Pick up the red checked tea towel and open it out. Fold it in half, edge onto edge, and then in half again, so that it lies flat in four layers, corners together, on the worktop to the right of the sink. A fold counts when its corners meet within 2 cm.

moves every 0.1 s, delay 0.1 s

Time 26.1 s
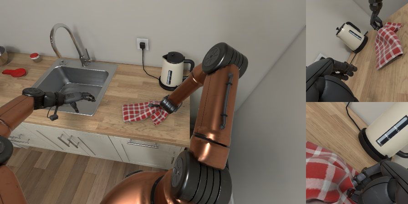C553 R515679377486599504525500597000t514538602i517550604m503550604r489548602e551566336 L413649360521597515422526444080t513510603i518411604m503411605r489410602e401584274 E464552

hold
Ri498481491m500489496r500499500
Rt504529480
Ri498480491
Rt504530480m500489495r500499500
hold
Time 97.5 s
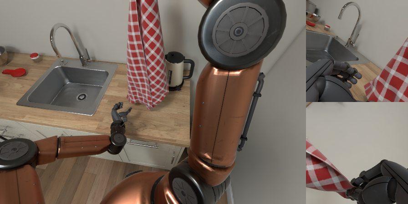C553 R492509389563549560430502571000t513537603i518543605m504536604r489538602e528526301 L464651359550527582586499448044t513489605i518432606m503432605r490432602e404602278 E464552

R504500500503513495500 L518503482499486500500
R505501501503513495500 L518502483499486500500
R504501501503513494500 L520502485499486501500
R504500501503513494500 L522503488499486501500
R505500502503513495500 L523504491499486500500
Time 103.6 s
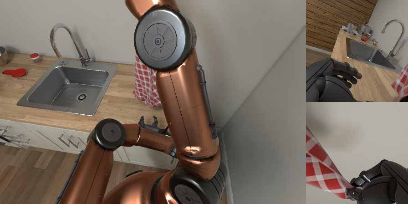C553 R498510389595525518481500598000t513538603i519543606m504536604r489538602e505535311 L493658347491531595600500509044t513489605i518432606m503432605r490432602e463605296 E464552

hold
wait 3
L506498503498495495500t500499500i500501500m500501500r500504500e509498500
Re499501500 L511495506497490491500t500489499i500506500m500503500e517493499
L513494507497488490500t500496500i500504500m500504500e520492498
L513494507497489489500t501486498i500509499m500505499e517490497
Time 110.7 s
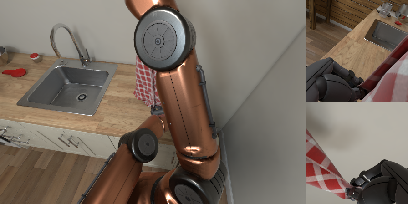C553 R498510389595525518481500598000t513538603i519543606m504536604r489538602e505535311 L500661366472546584585472544000t511465604i519459605m503462606r490462602e487606290 E464552

hold
hold
hold
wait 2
R501500500501500501500 L492494492499505505500
R502501500501500503500 L484488484498510511500
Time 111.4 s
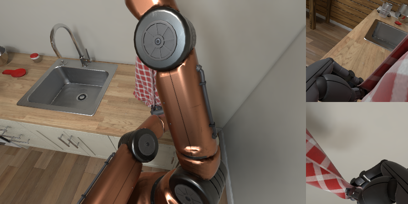C553 R498510389595525518481500598000t513538603i519543606m504536604r489538602e505535311 L500661366472546584586473543000t511465604i519459605m503462606r490462602e487606290 E464552

R502501499500500504500 L476483481498512514500
R503502499500500504500 L472481481498513515500m502512492
R506503499501500506500 L468479484498513516500t508461474
R509505499501500507500 L464478491497513516500
R512505498501500509500 L460477499497513516500
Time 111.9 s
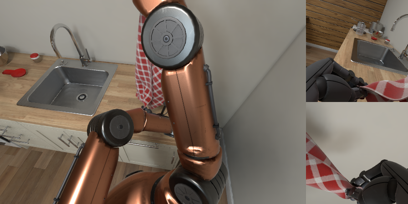C553 R500512389593533519481497598000t513538603i519543606m504536604r489538602e508533310 L485651357481542589598501520000t511465604i519459605m503462605r490462602e470587294 E464552

R514505498502500511500 L457478505498513516500
R515506499502500512500 L455478509498514516500
R516509499502500512500 L453477513497514516500
R517510498502500513500 L454477516497513515500
R519511498502500514500 L455477516498513515500
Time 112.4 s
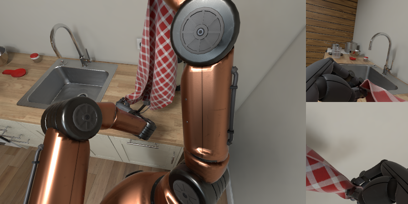C553 R508517388584551520483489598000t513537603i519543606m504536604r489538602e520529307 L460638362492543590595531493000t511464604i519459605m503462605r490462602e454570291 E464552

R521514498502500515500 L457475518498513516500
R523517498502500516500 L460472521497513515500
R526520497502499518500 L463468523498514515500
R529523497503499519500 L466466523498514515500
R531525497503500519500 L469464523498513515500
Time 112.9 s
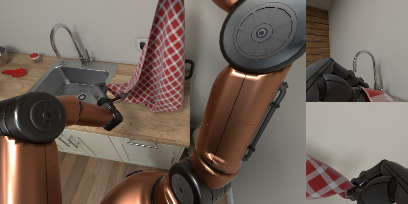C553 R519526387567571523486481597000t513537603i519543606m504536604r489538602e536525297 L440625372502545589579554472000t511463604i519459605m503462605r490462602e440558284 E464552

R532527498502500520500 L470461524498513515500
R533529500502500520500 L470460525498514515500
R534531501503500520500 L469458525498513515500
R533533501503500520500 L471458524498513514500
R533535501503499520500 L475459523498513514500
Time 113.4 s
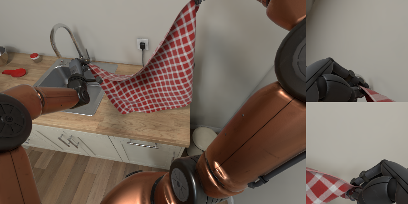C553 R537544387534590528496472596000t513537603i518543605m504536604r489538602e548522280 L422602388510551585548573451000t511463604i519460605m503462605r490462602e431551277 E464552

R532536501503499519500 L477460522498512513500
R532536499503500518500 L480461522499512512500
R529533498503500516500 L482463520499511511500
R524526498502500513500 L484468515499508509500t508464475
R520520499502500511500 L487473512500506507500e495517508
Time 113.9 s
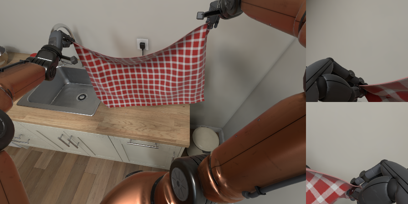C553 R552562387505594533506467594000t513538603i519543606m504536604r489538602e553522271 L411583398515557581519578441000t511462604i519460605m503462605r490462602e420556275 E464552

R519518500502499510500 L488474512500506506500e505518514
R516514500501499508500e510504502 L492481510499505505500e507518515
R508506500500500504500 L497490505499503503500
hold
hold
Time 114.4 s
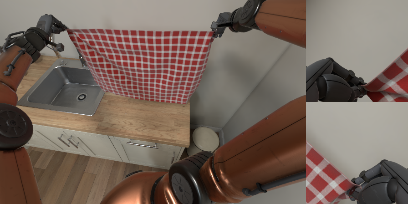C553 R560571387490593535510466593000t513538603i519543606m504536604r489538602e558524272 L406571404516560578505579439000t511462604i519459605m503462605r490462602e421564280 E464552

hold
hold
hold
hold
hold
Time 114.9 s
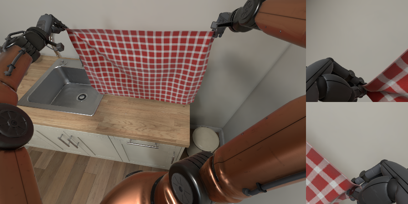C553 R560571387490593535510466593000t513538603i519543606m504536604r489538602e558524272 L406571404516560579505579439000t511462604i519459605m503462605r490462602e421564280 E464552

hold
hold
hold
hold
hold
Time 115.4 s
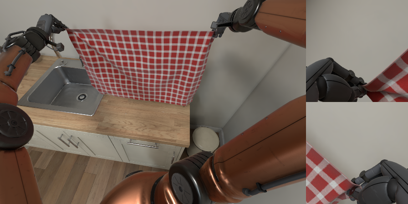C553 R560571387490593535510466593000t513538603i519543606m504536604r489538602e558524272 L406571404516560579505579439000t511462604i519459605m503462605r490462602e421564280 E464552

hold
hold
hold
hold
hold
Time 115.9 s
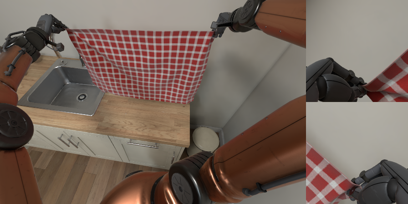C553 R560571387490593535510466593000t513538603i519543606m504536604r489538602e558524272 L406571404516560579505579439000t511462604i519459605m503462605r490462602e421564280 E464552

hold
hold
hold
hold
hold
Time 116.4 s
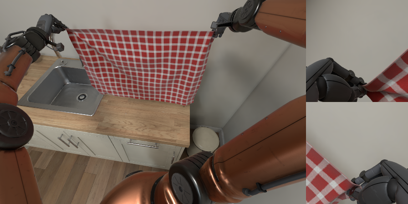C553 R560571387490593535510466593000t513538603i519543606m504536604r489538602e558524272 L406571404516560579505579439000t511462604i519460605m503462605r490462602e421564280 E464552

hold
hold
hold
hold
hold
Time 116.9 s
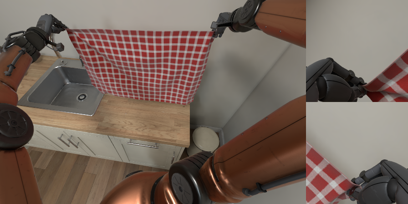C553 R560571387490593535510466593000t513538603i519543606m504536604r489538602e558524272 L406571404516560579505579439000t511462604i519460605m503462605r490462602e421564280 E464552

hold
hold
hold
hold
hold
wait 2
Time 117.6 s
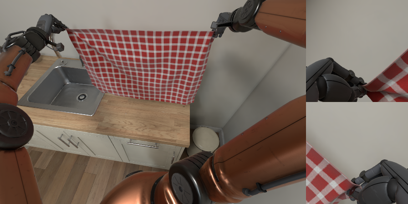C553 R560571387490593535510466593000t513538603i519543606m504536604r489538602e558524272 L406571404516560579505579439000t511462604i519460605m503462605r490462602e421564280 E464552

hold
hold
hold
hold
hold
R500507485499499501500 L497508485495505498500
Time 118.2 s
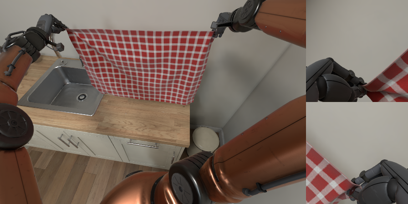C553 R560571387490593535510466593000t513538603i519543606m504536604r489538602e558524272 L406571404516560579505579439000t511462604i519460605m503462605r490462602e421564280 E464552

R498515470498498503500 L495515471489510497500
R497519463497498503500 L493518464487511497500
R496523463496497503500 L493520464487510497500
R496527463494496504500 L493524465487509497500
R497529462493495505500 L492528465487509497500
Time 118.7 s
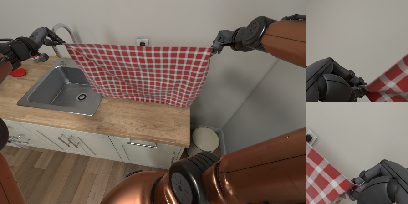C553 R558579373485594531509470595000t513538603i519543606m504536604r489538602e562526261 L404579391530571564498567426000t511462604i519460605m503462605r490462602e417557274 E464552

R496530462493495505500 L491528465488508498500
R495530464493495505500 L491527466489507499500
R496528467492495505500 L492529467490506499500
R497526470493495505500 L494531468492505499500
R496524472493496505500 L495528468493504499500
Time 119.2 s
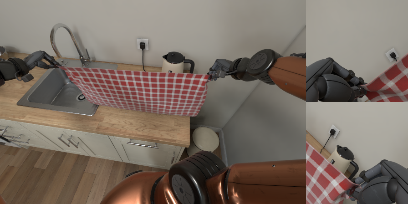C553 R555597351473595516501484599000t513538603i519544606m504536604r489538602e569532248 L400597370539582541488549413000t511462603i519460605m503462605r490462602e413553267 E464552

R496523472493496504500m501490493 L495526468493503499500
R496524472494495504500 L495524470494503500500
R496525472494495504500 L495524471494503500500
R497524472494496504500 L495524472494503500500
R497524472494496504500 L496524472495503500500
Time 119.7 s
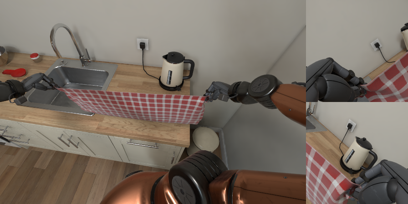C553 R552610337465593504495494600000t513539603i519544606m504536604r489538602e574538241 L398609355541586530484539409000t511462603i519460605m503462605r490462602e410550261 E464552

R496525471494496504500 L495525471495503500500
R497523473494496504500 L495522473495503500500e491501492
R498514483496497503500 L497513483496502499500
hold
hold
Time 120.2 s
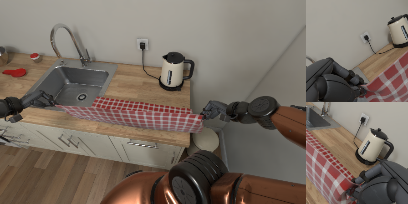C553 R549622324457590493489503599000t513539603i519544606m504536604r489538602e578544236 L396621342543588520480531407000t511462603i519460605m503462605r490462602e406550258 E464552

hold
hold
hold
hold
hold
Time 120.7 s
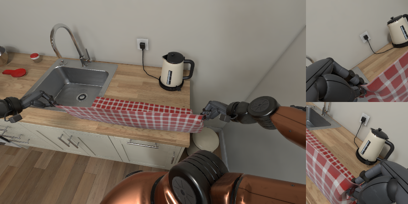C553 R549622324458590492489503599000t513539603i519544606m504536604r489538602e578544236 L396621342543588520480530407000t511462603i519460605m503462605r490462602e406550258 E464552

hold
hold
hold
hold
hold
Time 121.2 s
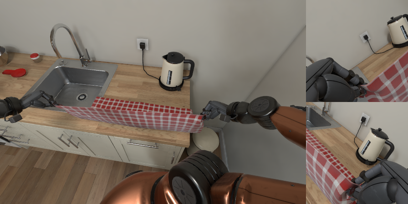C553 R549622324458590492489503599000t513539603i519544606m504536604r489538602e578544236 L396621341543588520480530407000t511462603i519460605m503462605r490462602e406550258 E464552

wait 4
R502502500e500504499 L500502499e500503499
R502509500e500511499 L500509499e500510499
R502516500e500518499 L500517499e500517500
R502522500e501521500 L500523500e499521500
R502524500e502522502 L500525500e498523501
R501522500e501521501 L500522500e499521500
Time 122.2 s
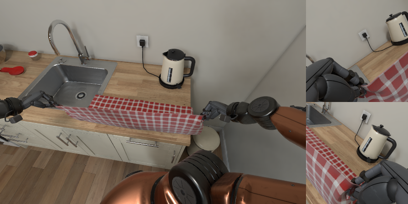C553 R549623324458590492489503599000t513539603i519544606m504536604r489538602e578544236 L396622341543588520480530407000t511462603i519460605m503462605r490462602e406550258 E464552

R501518500e499520499 L500518499e500519499
R501511499e497517496 L500511499e501515498
Re498509497
R502499500
hold
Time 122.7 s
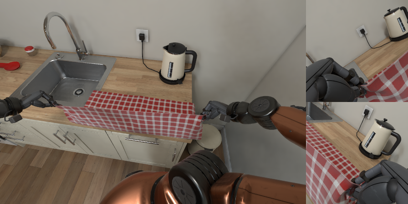C553 R549622323457590492489503599000t513539603i519544606m504536604r489538602e578544235 L396621341543588519480530407000t511462603i519460605m503462605r490462602e406550258 E464552

hold
hold
hold
hold
R502509509498501497500 L502510512501498501500
R503520518497503495500 L504520525502496503500
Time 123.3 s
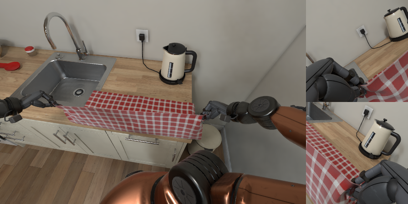C553 R549622324458590492489503599000t513539603i519544606m504536604r489538602e578544236 L396621341543588520480530407000t511462603i519460605m503462605r490462602e406550258 E464552

R503524524497504495500 L505524532502495503500
R503524525497504495500 L506524531502495503500
R503523523497503495500 L506524529502495503500
R504523522497503495500t505533477 L506524529502495503500
R504523523497503495500 L506524531502495503500
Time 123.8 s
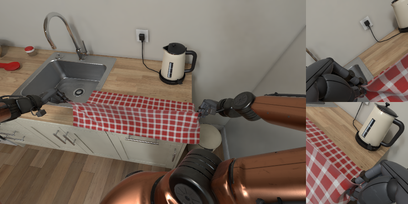C553 R550634335465593489495510599000t513539603i519544606m504536604r489538602e580538260 L398634357536590526486533406000t511462603i519460605m503462605r490462602e407560268 E464552

R504522524497504494500 L506523532503494504500
R503520524498504494500 L506521529504494504500
R503518524498503495500 L505519525504494503500
R503517523498502495500 L505518523505493503500
R502517523499502495500 L505519522505493504500
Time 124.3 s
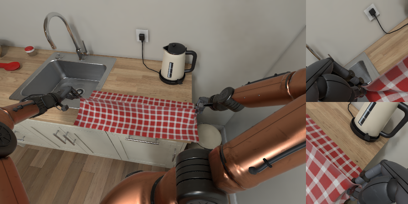C553 R553647348473595486503515599000t514539603i519544606m504536604r489538602e576538285 L402646374527590534494537407000t511462603i519460605m503462605r490462602e409572277 E464552

R501514519500502496500 L504516518504494504500
R501510514500502497500 L504511514503496503500
R502508510499501497500 L504508512503497502500
R502508509499501497500 L504508511503497502500
R502508510500501497500 L502508511502497502500
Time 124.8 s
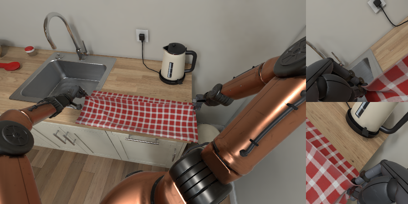C553 R554654358479597485507517598000t514539603i519544606m504536604r489538602e571541300 L404654383519588543500543410000t511462603i519459605m503462605r490462602e410582281 E464552

R502509511500501498500 L502509511502496502500
R502509511499502498500 L503509511503496502500
R502509510499502497500 L502510511503497502500
R502509510499501497500 L501510511502497502500
R502506506 L500506507
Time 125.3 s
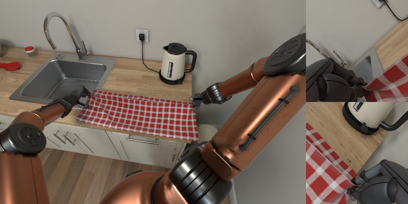C553 R555658363482597485510517598000t514539603i519544606m504535604r489538602e572546306 L405659389513587547504547412000t511462603i519459605m503462605r490462602e412590284 E464552

R501502502 L500501503501499500500
L500499500
hold
hold
hold
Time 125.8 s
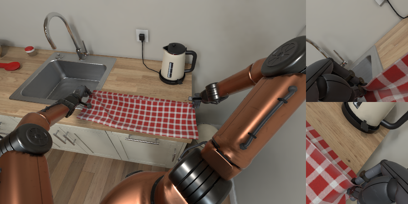C553 R556661366484598484511517598000t514539603i519544606m504535604r489538602e573548307 L405661392511586549506549413000t511462603i519459605m503462605r490462602e414593285 E464552

hold
Re505503497
Re510506495
Re512507494
Re514508493
Re516511492
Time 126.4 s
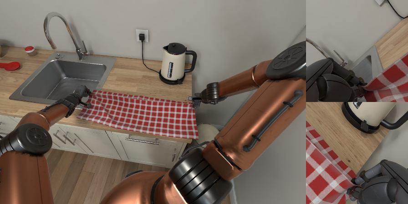C553 R556661366484598484511517598000t514539603i519544606m504535604r489538602e577549305 L405661392511586549506549413000t511462603i519459605m503462605r490462602e414593285 E464552

Re518513490
Re519516489
Re521519488
Re522522487
Re522526487
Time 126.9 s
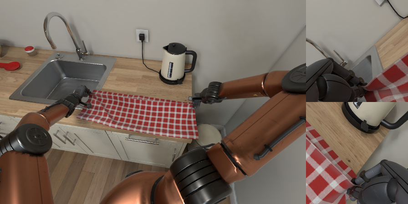C553 R556661365484598484511518598000t514539603i519544606m504535604r489538602e587557300 L405661392511586549506549413000t511462603i519459605m503462605r490462602e414593285 E464552

R500500500e522530487
Re521534487
R501501502497500500500e516530492 L500500502
R502503507491500500500e502516510 L501502507502498501500
R501504512485500500500e492507524 L502504511504497501500
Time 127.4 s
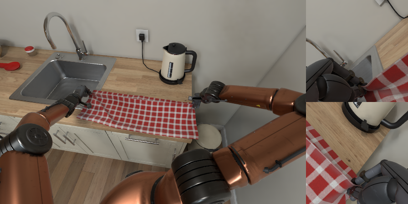C553 R556661366484597482511519597000t514539603i519544606m504535604r489538602e598573293 L405661392511586549506549413000t511462603i519459605m503462605r490462602e414593285 E464552

R501506515483499500500e489510529 L502506512503497500500
R502508514483499500500 L502506511502497500500
R502509512484499500500 L502506510
R501510509487499500500 L501507508501499500500
R500506505493500500500
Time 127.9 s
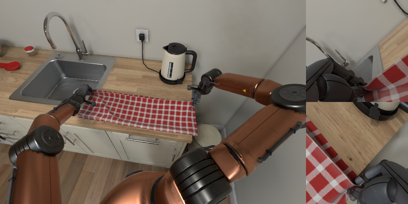C553 R557664372484587454510548587000t514539603i519544606m504535604r489538602e593580307 L406664398508584553509553416000t511462603i519459605m503461605r490462602e418601288 E464552

L499501501
hold
hold
hold
hold
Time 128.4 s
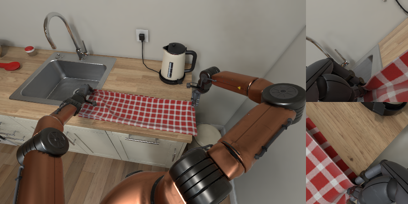C553 R557666373484584449510553584000t514540603i519544606m504535604r489538602e592583311 L406665399508584554510553416000t511462603i519459605m503461605r490462602e419604288 E464552

hold
R500499501499500500500
R502500505498500500500 L501500503501498502500
R503501509496500500500 L501501507501495503500
R503502510495500501500 L501501509500494503500
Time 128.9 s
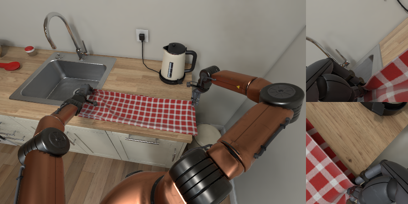C553 R558666375484583447510555583000t514540603i519544606m504535604r489538602e591584312 L407665400505583555511554417000t511462603i519459605m503461605r490462602e420605288 E464552

R502502509496500501500 L500501508500495503500
R502501505 L500500505
hold
R500500500
hold
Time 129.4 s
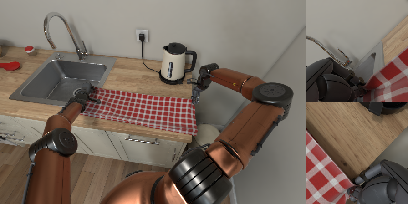C553 R558666378483580443509559580000t514540603i519544606m504535604r489538602e589587316 L407665403500584555514554417000t511462603i519459605m503461605r490462602e424608290 E464552

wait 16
Rt505532478 Lt507465476
R501498500t503527483i497480489m501496496r500504501 L500497501t506471482i496519490m501508495r499497500
R502496499t500505496i499499498m499511501r498514502 L501495502t503491494i499499499m500493499r499487502
R504495499t499480502i500518501m499525504r498525501 L502493503t501518501i500480501m499477500r498473502
R508495499t498470503i499518500m499527503r500526500 L503491503t501527501i500475501m499477501r500479500
